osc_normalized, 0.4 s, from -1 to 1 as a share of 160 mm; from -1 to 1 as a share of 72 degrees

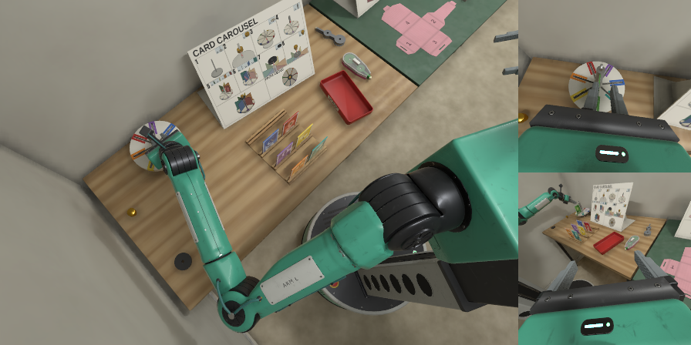R 400 -342 1037, 34 87 -35, 92 -39 -5, 110. L 512 687 925, 71 30 -64, 39 -92 1, 22. Base. Camera 45 525 1767, 31 -10 -95, -32 -95 0

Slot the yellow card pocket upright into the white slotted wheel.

[0.000, 0.000, 0.000, 0.000, 0.000, 0.000, -1.00, -0.084, -0.496, 0.030, 0.000, -0.002, -0.208, 0.55, 0.000, 0.000, 0.000]
